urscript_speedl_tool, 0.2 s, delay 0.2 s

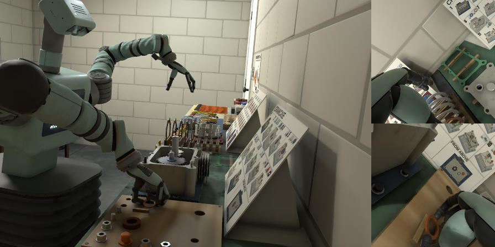R -69 363 785, 0 100 0, 99 0 -16, 17, tips 14 18 90, 14 59 91, 5 36 58. L -16 109 1352, 0 100 0, -99 0 12, 81, tips 13 10 103, 18 -89 104, 3 -90 105. Camera 1241, 1 18 98, 100 -6 0

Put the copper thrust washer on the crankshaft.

speedl(in_tool([0.001, 0.000, -0.046, 0.00, 0.00, 0.00]), a=5) # right
rq_move(212) # right
set_thumb([0.000, 0.000, 0.000]) # right
set_index([0.000, 0.000, 0.000]) # right
set_middle([0.000, 0.000, 0.000]) # right
speedl(in_tool([0.000, 0.000, 0.000, 0.00, 0.00, 0.00]), a=5) # left
rq_move(0) # left
set_thumb([0.000, 0.000, 0.000]) # left
set_index([0.000, 0.000, 0.000]) # left
set_middle([0.000, 0.000, 0.000]) # left
